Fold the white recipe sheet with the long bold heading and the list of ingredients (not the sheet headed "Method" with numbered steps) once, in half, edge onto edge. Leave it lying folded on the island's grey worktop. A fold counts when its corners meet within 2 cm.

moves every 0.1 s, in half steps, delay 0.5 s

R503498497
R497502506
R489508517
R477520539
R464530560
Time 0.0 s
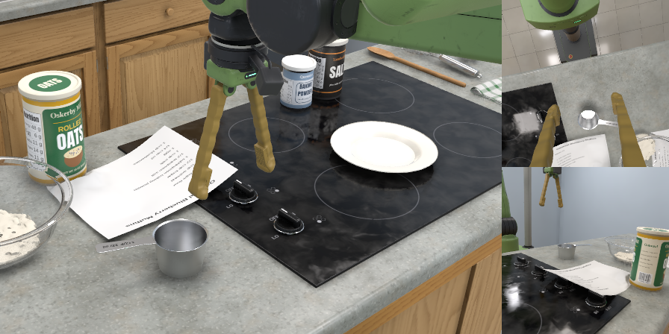C530 R497627458500600499425499434096e602543358

R453540577
R451542583
R451542583
R451542583503502500500
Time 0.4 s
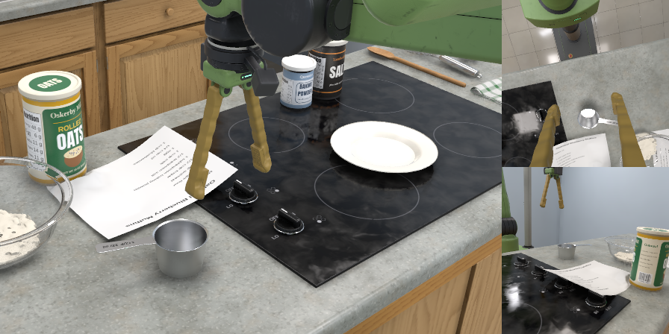C530 R494629462500600499425499434096e597541362

R452542584
R451542583
R449542584
R449542584
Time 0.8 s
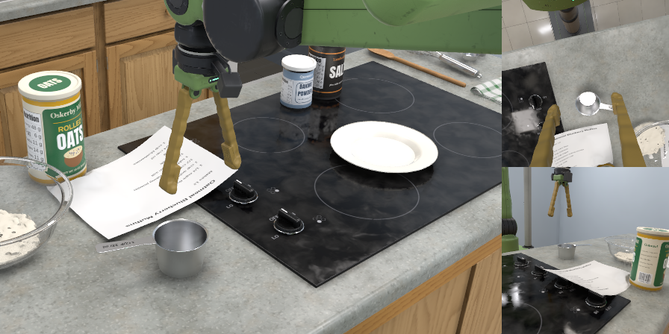C530 R484638478500600499425499434096e584539374

R451542586
R451544586
R452542582
R455538576
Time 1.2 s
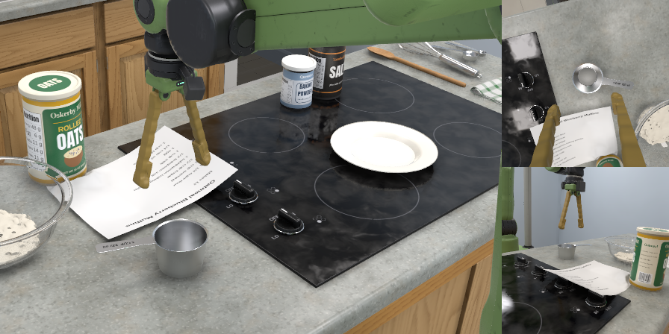C530 R473648497500600499424500435096e568540392

R463530562501502501500
R475520543
R488508521
hold
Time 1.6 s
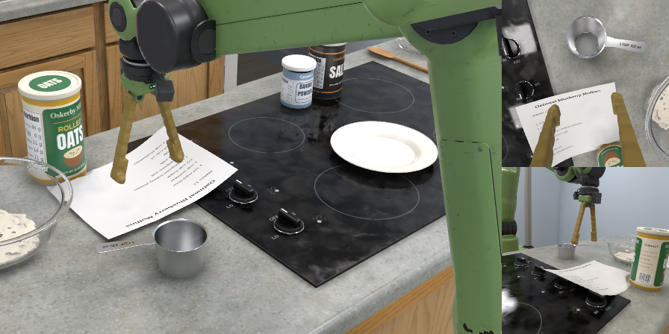C530 R461658516500600499424500435096e552545410

hold
R501496499
hold
hold
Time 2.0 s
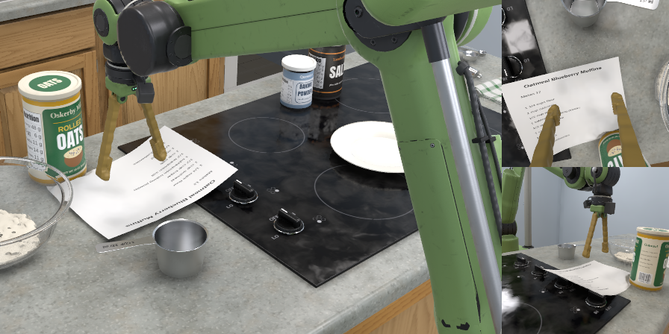C530 R454664528500600499424500435096e542552423

R503494497
hold
hold
hold
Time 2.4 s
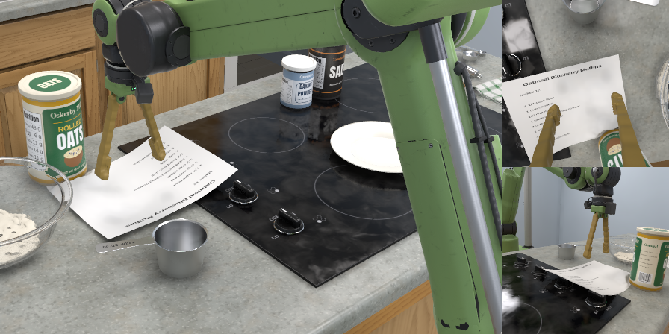C530 R453664529500600500424500435096e542553424

R499510504
R496526513500498500500
R492544523
R489554526500498500500
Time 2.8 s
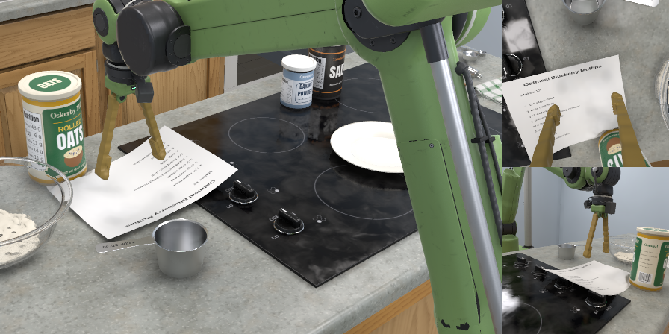C530 R454664529500600500424500435096e542553424

R489548523500496500500
R493532516
R499514507
hold
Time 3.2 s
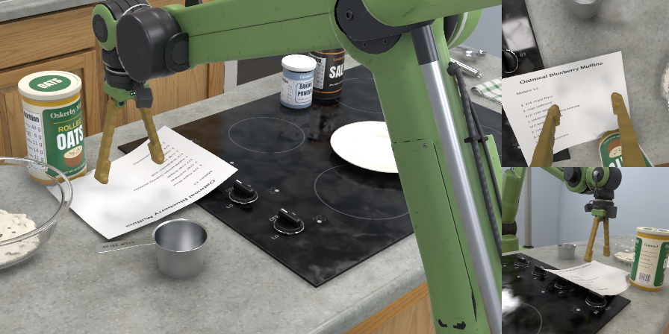C530 R453669531500600500424500435096e541554426

hold
hold
R500500497
R501504496
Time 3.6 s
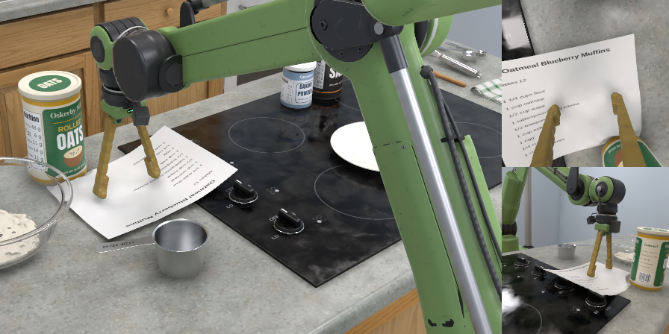C530 R451678536500600499426500433096e536559433

R503508497
R501508499
R500506500
R501504499
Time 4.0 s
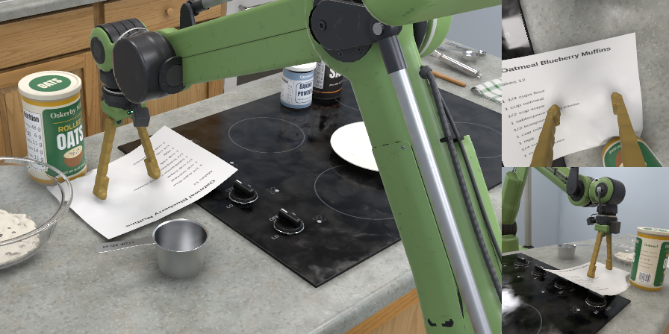C530 R451678536500600500426500433096e536559433

R501506499
R501498499
hold
hold
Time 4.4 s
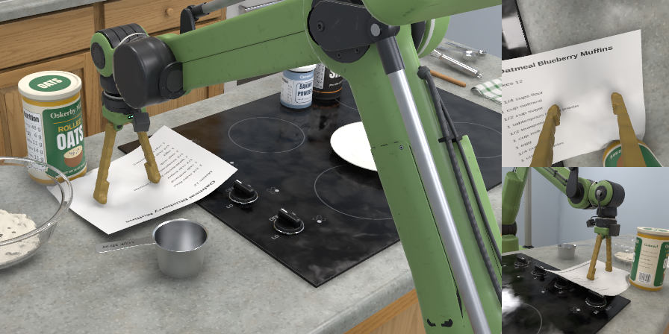C530 R451681535500600500426500433096e535559433

hold
hold
hold
R501502499
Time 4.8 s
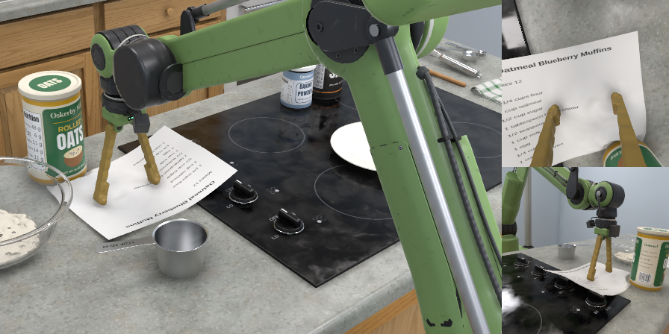C530 R451681535500600500425500433096e535560433

R503506497
R510506490
R517506480
R524506473
